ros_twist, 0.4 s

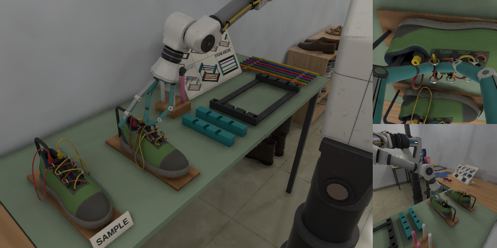R 550 -52 933, 20 35 -91, -86 51 1, 70, tips 0 -9 200, 7 4 200, -93 53 196. Camera -10 487 1419, 51 -67 -54, -80 -61 1

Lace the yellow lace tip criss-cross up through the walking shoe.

twist: {linear: {x: -0.002, y: 0.017, z: -0.003}, angular: {x: -0.51, y: -0.04, z: 0.15}}
gripper: {position: 0.070}
thumb: {thumb_x: 0.000, thumb_y: 0.000, thumb_z: 0.000}
index: {index_x: 0.000, index_y: 0.000, index_z: 0.000}
middle: {middle_x: 0.000, middle_y: 0.000, middle_z: 0.000}
